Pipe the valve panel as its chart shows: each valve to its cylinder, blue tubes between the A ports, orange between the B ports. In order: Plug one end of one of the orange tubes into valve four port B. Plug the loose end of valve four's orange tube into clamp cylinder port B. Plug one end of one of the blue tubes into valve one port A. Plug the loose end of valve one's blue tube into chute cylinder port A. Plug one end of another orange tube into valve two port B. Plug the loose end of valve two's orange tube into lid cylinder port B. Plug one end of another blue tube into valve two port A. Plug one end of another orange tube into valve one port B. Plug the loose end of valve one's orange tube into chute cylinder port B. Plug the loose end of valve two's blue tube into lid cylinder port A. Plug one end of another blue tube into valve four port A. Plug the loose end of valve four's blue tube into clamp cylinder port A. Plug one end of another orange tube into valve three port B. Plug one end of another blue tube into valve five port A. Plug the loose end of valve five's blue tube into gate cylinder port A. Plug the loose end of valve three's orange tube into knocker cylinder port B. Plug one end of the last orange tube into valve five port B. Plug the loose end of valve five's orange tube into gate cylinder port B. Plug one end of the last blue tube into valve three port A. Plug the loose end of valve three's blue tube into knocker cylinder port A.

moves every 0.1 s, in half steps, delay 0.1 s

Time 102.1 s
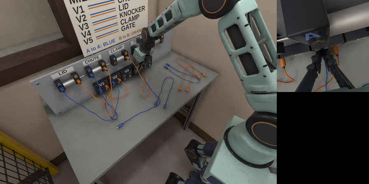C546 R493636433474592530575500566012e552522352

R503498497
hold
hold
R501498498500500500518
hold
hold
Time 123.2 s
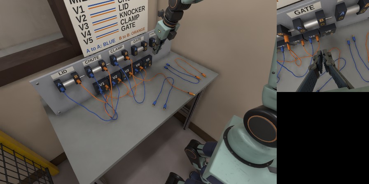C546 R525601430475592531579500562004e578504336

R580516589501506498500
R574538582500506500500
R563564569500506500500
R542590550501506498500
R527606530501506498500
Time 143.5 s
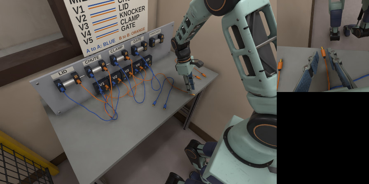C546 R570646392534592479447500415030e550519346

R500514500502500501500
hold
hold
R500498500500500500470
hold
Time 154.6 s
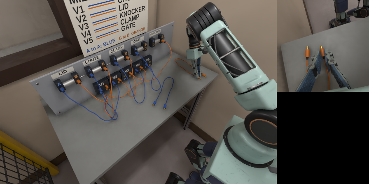C546 R592649429525592470422501438012e553547373

R500474500
R500448500500494500500
R500426500500472500500
R499416502498448499500
R495418502498436499500
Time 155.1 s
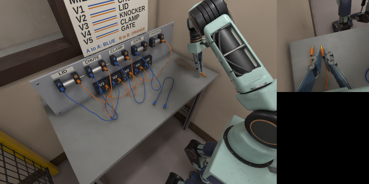C546 R592633429531592476437501422012e552537366

R488426502498434499500
R477432504498434499500
R464436503501432498500
R451444504501432498500
R445456503498434499500
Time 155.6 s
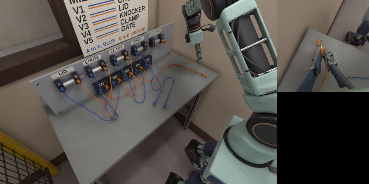C546 R584615429540592500497501400012e551520348

R437468507498434499500
R431474504500434500500
R429480504500434500500
R429484505499434502500
R426484506499434502500
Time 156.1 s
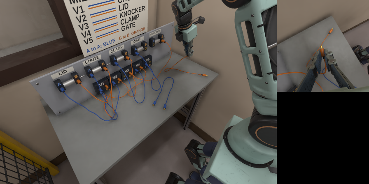C546 R567608431534591522553500415012e554511337

R427486505500434500500
R426492506500434500500
R426496511499432502500
R429506514499434502500
R430518519499432502500
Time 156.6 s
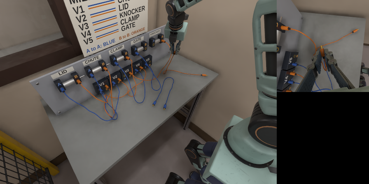C546 R545606433513592538595500469012e561506331

R434532523500430500500
R444542527501430503500
R456548528501434503500
R464556531499432502500
R467562532499430502500
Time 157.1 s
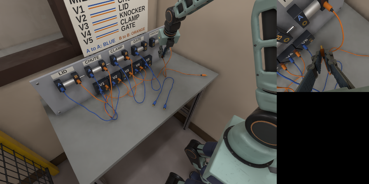C546 R530618440488592538594499533012e566510343

R470566531501434503500
R472564532501454503500
R475560531499476502500
R482546523499490502500
R490530513
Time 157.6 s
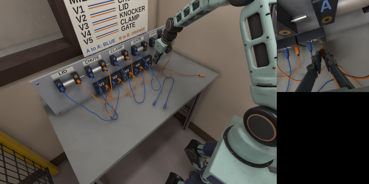C546 R523634449474592531576500565012e572521361

R495514507
R497506501
hold
hold
hold
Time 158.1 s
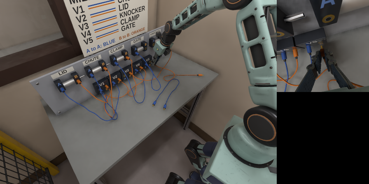C546 R522636449473591531576500565012e571523362

hold
R495500507499500497500
R491500511499498497500
R490502513
R492500514500500500500
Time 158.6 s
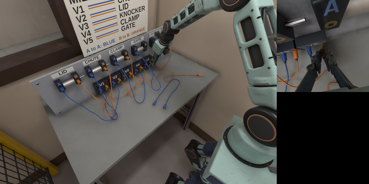C546 R521636451474592530576500566012e570524363

R489498515
R486496518
R483496521
R479496524
R480498522
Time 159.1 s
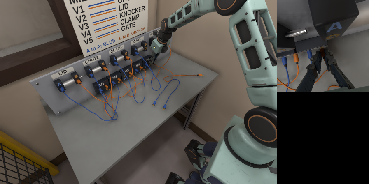C546 R519636454476593528576500566012e567528366

R487498516
R495498507
R503500499
R503500497
hold
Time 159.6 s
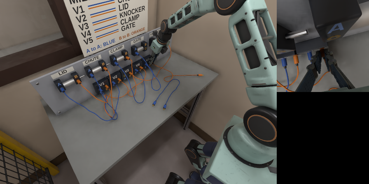C546 R519636454474592530576499565012e568526365

hold
R501498498500500500518
hold
hold
R503500499
R503500497
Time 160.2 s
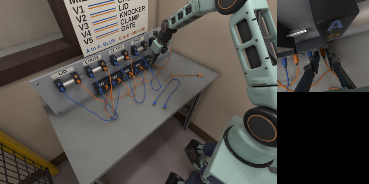C546 R519636454474592530576499565030e569526365

R505496493
R510478487
R516456481
R529428466
R540410456498502499500
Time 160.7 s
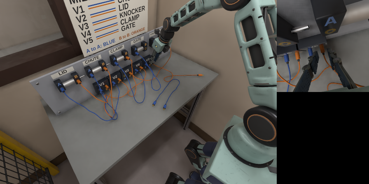C546 R522629450474592531576499565030e572518358

R552406452498510499500
R559418455498524499500
R563444463498544499500
R563470472498560499500
R566490482498568499500
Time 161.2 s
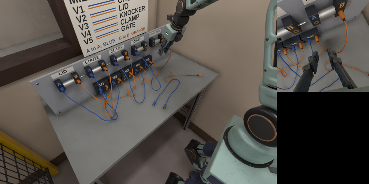C546 R537608438482592536589500545030e576505338

R570502488500570500500
R571512490501568498500
R569520494499568497500
R569526496499570497500
R569526496501568498500e471514512
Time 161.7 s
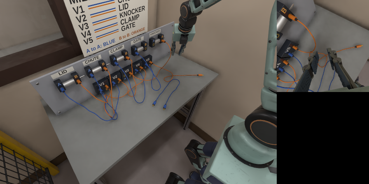C546 R556611435507592539598501481030e569505334

R568524493501568498500
R569526494501570498500
R567528495501570498500
R565528494501568498500
R564528496501566498500
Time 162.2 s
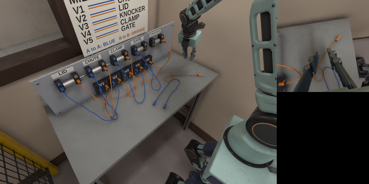C546 R575618433530592527566500425030e561511341

R565534494500568500500
R561538495500568500500
R554542494501566498500
R543544494501556498500
R529542497503540499500
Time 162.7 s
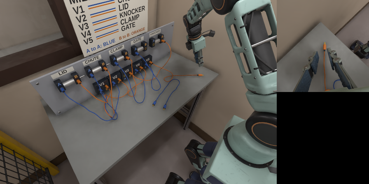C546 R592629432540591504508500400030e555523355

R522536498502524501500
R515528500500512500500
R507514499
hold
hold
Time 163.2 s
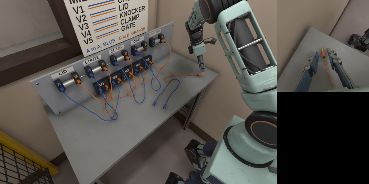C546 R596636432540591497491501400030e554527359

R500500500
R500504500
R500520504
R501536507500502500500
R500546506
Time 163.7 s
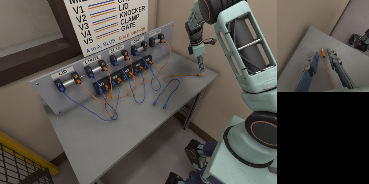C546 R596639432540591497491501400030e554530361

R498546504
R499538502
R500524500
R500512500
hold
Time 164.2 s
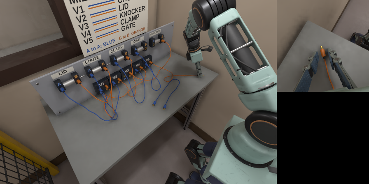C546 R596648433541591497491501400030e553535365

hold
hold
R500500500499500502470
hold
hold
hold
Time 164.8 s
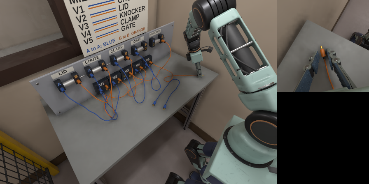C546 R596649433540592497491500400015e553534365

hold
hold
R500486500
R500460500
R500430500500486500500
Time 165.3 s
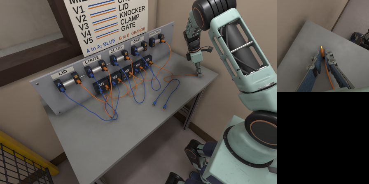C546 R596646433540592497491500400012e554532363

R499410502500460500500
R492402499501444498500
R481404499499436497500e537422425
R463414500499434497500
R446426500498434499500
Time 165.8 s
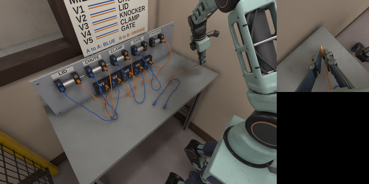C546 R594624433538591513530501405012e560516348

R428442496498434499500
R415454496500432500500
R410468493500434500500
R405474494500432500500
R405478496500432500500
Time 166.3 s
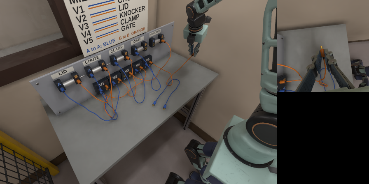C546 R571608432522591536585500447012e570503330

R405478496499432502500
R405478494499434502500
R405478494499434502500
R404482497499432502500
R403486504501432503500
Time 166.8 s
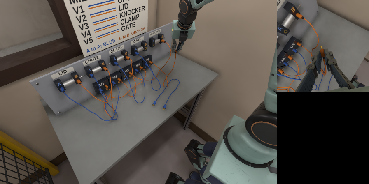C546 R544601430496591542600500510012e574501327

R405494515501432503500
R406504529502432501500
R419518540499444502500
R438526546499468502500
R457524541501486503500
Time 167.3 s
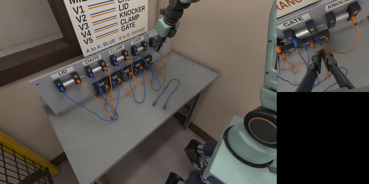C546 R520602437474591533579500562012e572508342

R471518529
R485512520502500501500
hold
hold
hold
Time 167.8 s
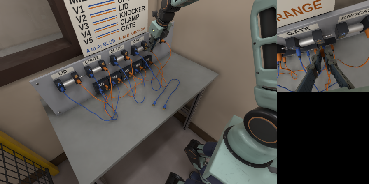C546 R514606443472590533576500565012e569511346

hold
hold
hold
hold
R495500507498500499500
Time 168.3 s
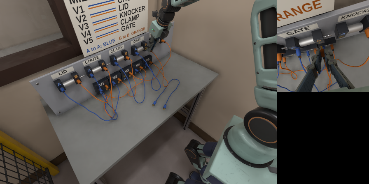C546 R515606443473590533576500565012e569511346

R490502513495500496500
R489502515
R488500513
R488496513
R486496518
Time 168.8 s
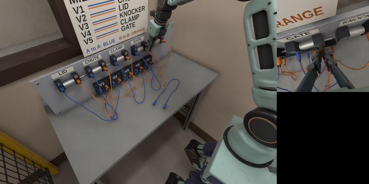C546 R512606445475592530576500565012e566514350

R483496521
R481496525
R482498523
R488498514507500505500
R495500507
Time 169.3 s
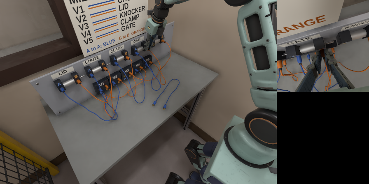C546 R511606447476593528576500565012e565517353

R503500497
R504500495
hold
hold
R503498499498500499518
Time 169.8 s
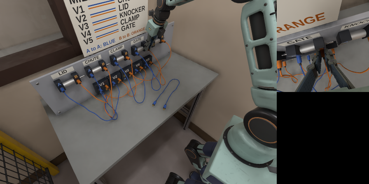C546 R511606447474591531576500565012e566515351

hold
hold
R501500498
R502500496
R506498492
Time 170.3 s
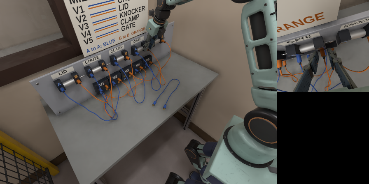C546 R511606447474592531576500565030e566515351

R516488481
R530478465500496500500
R542476439500472500500
R549482418498448499500
R543494410498434499500
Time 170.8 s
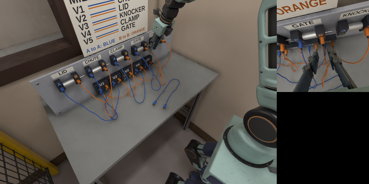C546 R520601434469591525562499578030e576507342

R531510409498430499500
R522526410498428499500
R517534410497426501500
R515538411497426501500
R514540413498426499500
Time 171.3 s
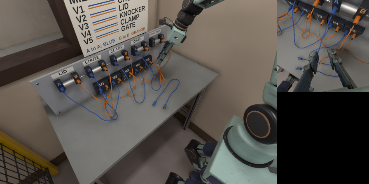C546 R526607411460592503505499600030e585504337

R512540412498426499500
R513540415498428499500
R514542417498430499500
R513544417499428497500
R510548418501428498500
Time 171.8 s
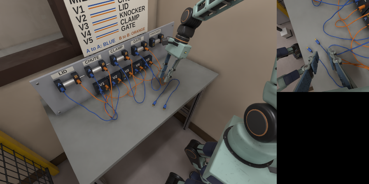C546 R531620385471592475435500576030e587505341

R509554424500430500500
R506554442500442500500
R504552458500454500500
R502540473500474500500
R501530483500490500500
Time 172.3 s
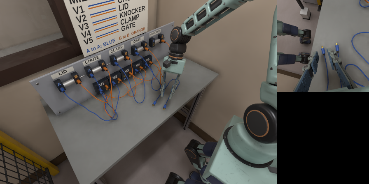C546 R532634371486592464407499536030e584509348

R499516493
hold
R500500500
hold
R500504500
R500520500500504500500
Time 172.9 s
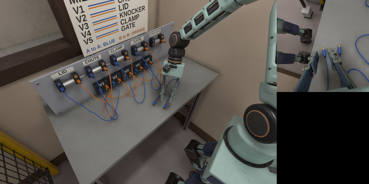C546 R532636370486592465406499535030e584510349

R502536501498508499500
R502544501
R500544500500504500500
R499536502
R499524502
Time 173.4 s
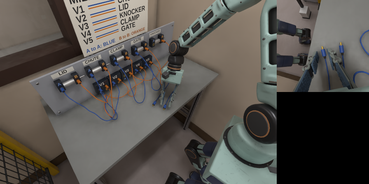C546 R532647370485592464408500539030e583515356

R500512500
hold
hold
R500500500500500500470
R500500500
hold
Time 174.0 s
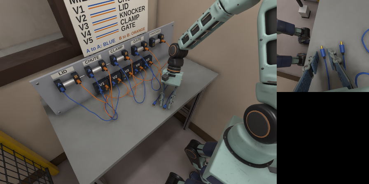C546 R532649370485592464408500539029e582516357

hold
hold
hold
R500494500
R500472500
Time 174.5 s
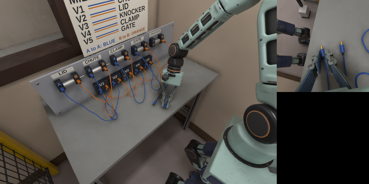C546 R532649370485592464408500539012e582516357

R500446500503506499500
R500424500509528495500
R497412503512552492500
R489410506510566491500
R481418510508570490500
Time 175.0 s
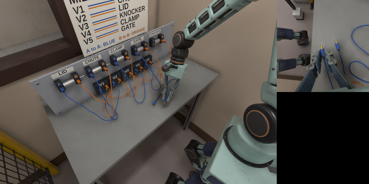C546 R532630370480595477423499564012e584502333

R469428518504568491500
R457434526502568494500
R444446531499570497500
R435458536500572500500
R429470540500572500500
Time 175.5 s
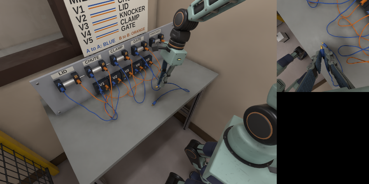C546 R520612376476597495479500598012e582498321

R425476541500572504500
R427484541503570508500
R426488543504572510500
R428498544507572514500
R431512547511568515500
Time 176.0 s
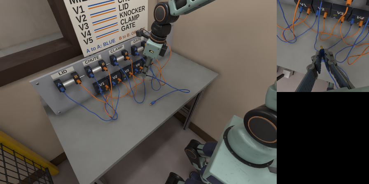C546 R500606388473595514546500589012e574500325

R434538551512556513500
R436564556511542511500
R444588557508522507500
R458598556
R474588552
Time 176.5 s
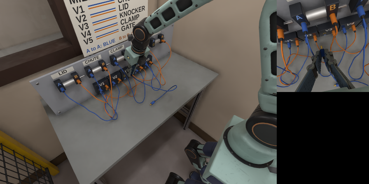C546 R484619401473591531576500565012e559508333

R487568547
R497546538
R504526528
R503510514
R500504504
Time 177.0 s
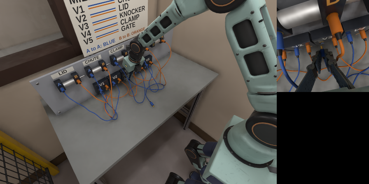C546 R480636413472591532576500565012e551518346

hold
hold
R498500506498500499500
R493500512497498497500
R491502516
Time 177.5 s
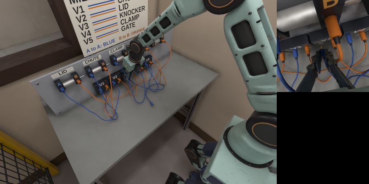C546 R479636415473591531575500566012e550519347

R490502513
R488498513
R486496518
R482494523
R479494524
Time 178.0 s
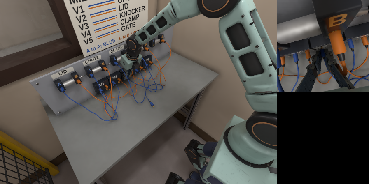C546 R477636417475592529575500566012e549522350

R482496523
R488498514
R495498507
R503500499
R503500497
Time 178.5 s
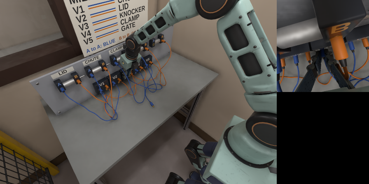C546 R476636418474592530575500566012e549522349

hold
hold
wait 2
R503498499500500500510
R503498499500500500509
hold
